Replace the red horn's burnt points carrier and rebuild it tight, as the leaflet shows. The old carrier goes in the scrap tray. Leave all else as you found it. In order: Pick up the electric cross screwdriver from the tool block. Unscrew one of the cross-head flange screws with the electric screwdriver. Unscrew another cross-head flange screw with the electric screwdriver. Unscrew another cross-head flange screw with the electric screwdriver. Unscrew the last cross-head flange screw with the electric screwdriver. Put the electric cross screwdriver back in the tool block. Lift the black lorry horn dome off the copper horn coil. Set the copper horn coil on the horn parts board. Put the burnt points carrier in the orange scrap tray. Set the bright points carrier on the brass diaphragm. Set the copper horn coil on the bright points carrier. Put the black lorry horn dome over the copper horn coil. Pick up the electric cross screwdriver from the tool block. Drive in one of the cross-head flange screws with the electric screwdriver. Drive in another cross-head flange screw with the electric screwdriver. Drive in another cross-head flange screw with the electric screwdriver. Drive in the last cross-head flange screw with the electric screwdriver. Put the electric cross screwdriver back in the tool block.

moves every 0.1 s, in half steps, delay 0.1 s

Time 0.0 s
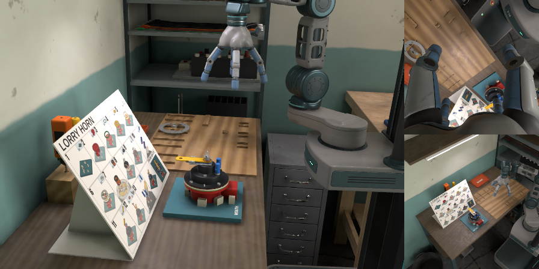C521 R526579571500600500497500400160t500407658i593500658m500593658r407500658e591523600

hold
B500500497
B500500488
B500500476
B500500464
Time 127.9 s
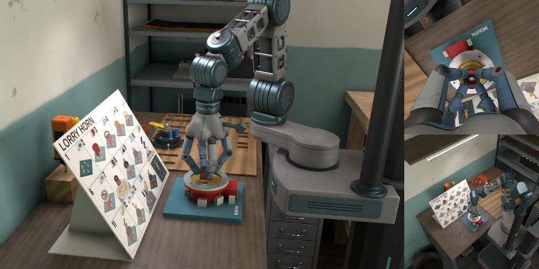C521 R505625502500600500403500476029t500476657i524500657m500524657r477500657e546525550

R500500500t500505498i493500497m500492497r508500497
Rt500502499i498500499m500497499r503500499
Rt500499500i501500500m500501500r499500500
Rt500497500i503500500m500503500r497500500
Rt500495500i505500500m500505500r495500500
Rt500492500i508500500m500508500r492500500
Rt500494500i505500500m500506500
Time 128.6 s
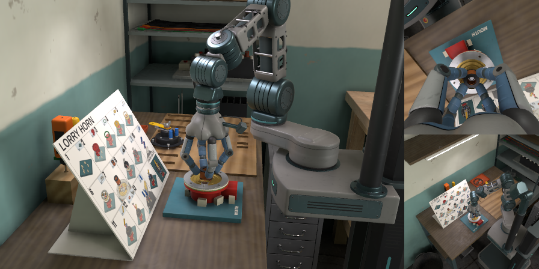C521 R505625502500600500403500476037t500472657i528500657m500528657r473500657e546525550

Rr496500500
hold
hold
R500478500
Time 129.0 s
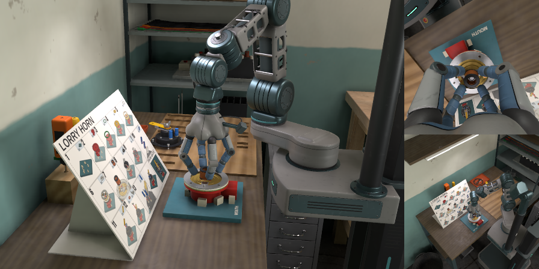C521 R505625502500600500403500476046t500467657i532500657m500533657r468500657e546525550

R499458504t500499500i502500500m500501500r498500500
R493458520500502500500
R485470541500506500500t500496500i505500500m500504500r496500500
R477486562500508500500
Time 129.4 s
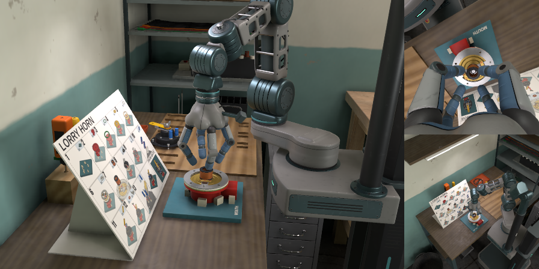C521 R504617506500600500403500477049t500466657i534500657m500534657r466500658e549524555

R472496580500508500500t500495500i505500500m500506500r495500500
R470502588500510500500m500504500
R468502587501512501500t500495500i505500500m500506500r494500500
R469502585501510501500m500504500r496500500
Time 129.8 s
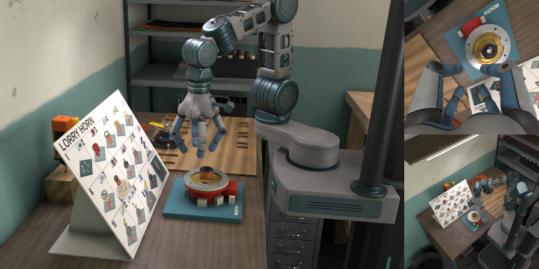C521 R498617523500600499401500484060t500461657i539500657m500539657r461500658e553524560

R468502587503510500500t500494500i506500500m500505500r495500500
R468502587501510499500t500496500r496500500
R468502587500510500500t500495500i506500500m500505500r494500500
R468504587501510501500m500504500r496500500e495508520
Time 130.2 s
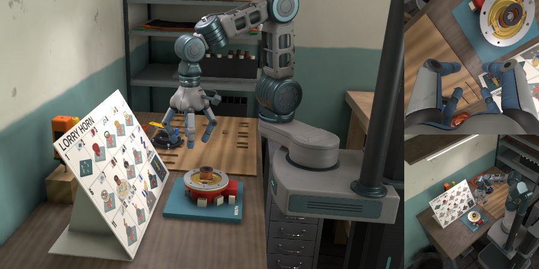C521 R491617541501600499400501491071t500455657i545500657m500544658r455500658e554524564

R470502588501510501500t500495500i505500500m500506500r495500500
R471502587501510501500r496500500
R467502585501512501500t500494500i505500500m500506500r494500500
R468504587500512500500t500496500
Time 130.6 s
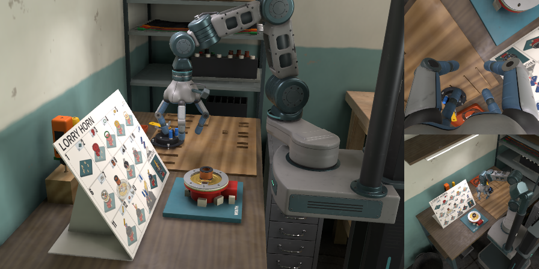C521 R485618560500600500400500499081t500450657i550500657m500550657r450500658e551526568

R470502588500510500500t500495500i506500500m500506500r494500500
R469502585501510501500
R469502585501510501500t500495500i506500500m500506500r494500500
R470502588501510501500t500496500r496500500
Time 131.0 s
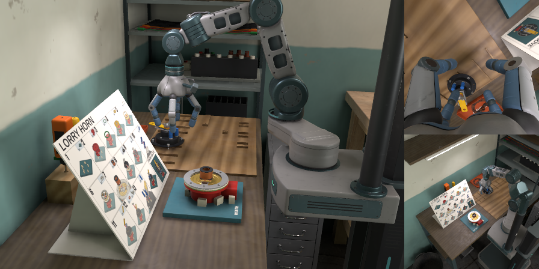C521 R479618576501600500400501505091t500445657i555500657m500555657r445500658e547527571

R470504588501510501500t500495500i505500500m500505500r495500500
R470508578501510501500i504500500
R475514567501508501500
R484526545501506501500
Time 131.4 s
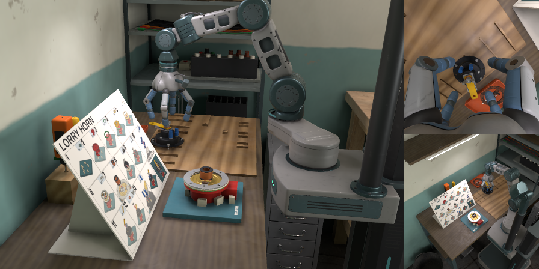C521 R472620595500600499401500513101t500440657i560500657m500560657r440500658e538532578

R491532522
R498524506
hold
hold
